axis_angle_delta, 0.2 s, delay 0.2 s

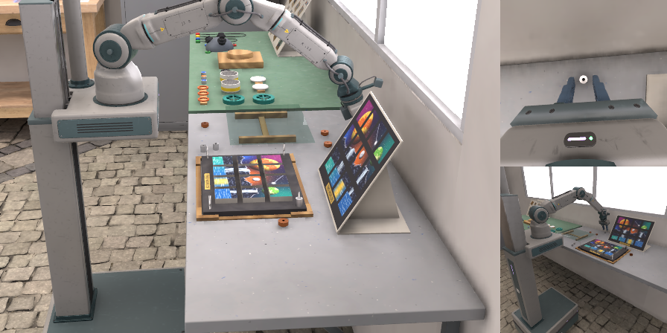R 798 -139 52, 41 -1 -91, -4 -100 0, 34. Base. Camera 228 -2016 822, 10 90 -41, 99 -11 0

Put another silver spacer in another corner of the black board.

position: 0.0 0.1 -1.6
base: 0.0 0.0 0.0
